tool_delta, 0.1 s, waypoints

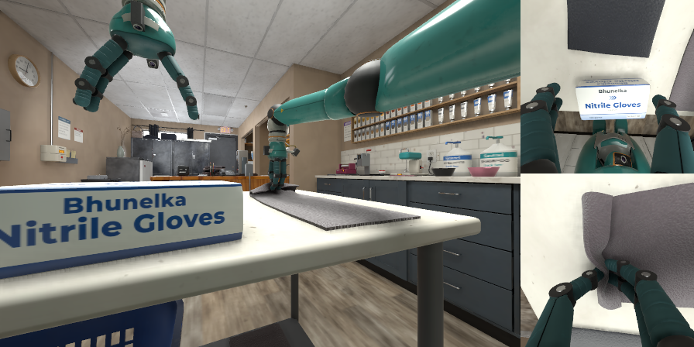R 52 38 597, -4 100 9, 32 10 -94, 0, tips 0 -11 146, 12 4 147, -12 5 147. L -189 -112 284, 0 100 0, 94 0 33, 126, tips 0 75 145, 12 -74 147, -12 -74 147. Head -20 0. Camera 926, 0 0 100, 100 0 0

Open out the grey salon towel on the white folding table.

R500500509500500500500t500533479i500474484m500475485 L500500500
